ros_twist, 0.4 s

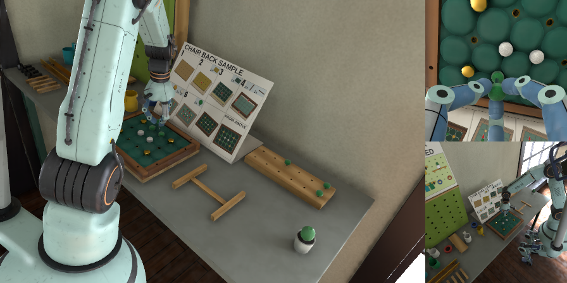R 377 142 107, 0 -1 -100, 48 88 -1, 15, tips 0 -14 146, 13 8 146, -14 8 146. Base. Camera -320 -393 678, 73 35 -59, 50 -86 12

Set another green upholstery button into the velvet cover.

twist: {linear: {x: -0.027, y: 0.220, z: -0.006}, angular: {x: 0.00, y: 0.01, z: 0.03}}
gripper: {position: 0.001}
thumb: {thumb_x: 0.000, thumb_y: 0.000, thumb_z: 0.000}
index: {index_x: 0.000, index_y: 0.000, index_z: 0.000}
middle: {middle_x: 0.000, middle_y: 0.000, middle_z: 0.000}
cmd_vel: {linear: {x: 0.000, y: 0.000}, angular: {z: 0.000}}
